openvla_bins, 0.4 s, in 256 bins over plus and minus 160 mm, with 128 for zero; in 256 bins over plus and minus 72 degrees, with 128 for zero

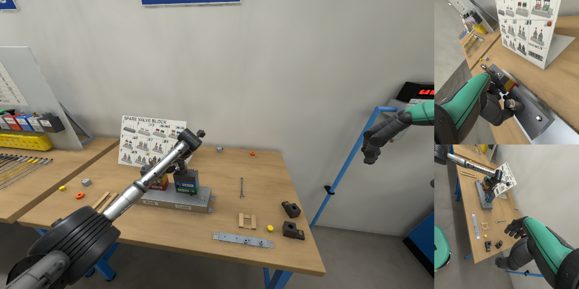R 300 37 245, -1 86 51, -60 -41 69, 62, tips 15 8 124, 21 85 125, 4 85 125, -13 85 122, -28 88 109. L -174 124 644, 1 86 52, 90 21 -37, 5, tips 17 -35 107, 18 -66 108, 6 -43 74, -10 -40 66, -21 -39 60. Base. Camera 602, 1 -85 -52

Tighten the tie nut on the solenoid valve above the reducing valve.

128 128 128 128 128 128 165 128 128 128 128 128 128 128 128 128 128 128 128 128 128 128 128 128 128 128 136 133 0 129 117 120 131 142 120 128 128 126 128 128 126 128 128 126 128 128 128
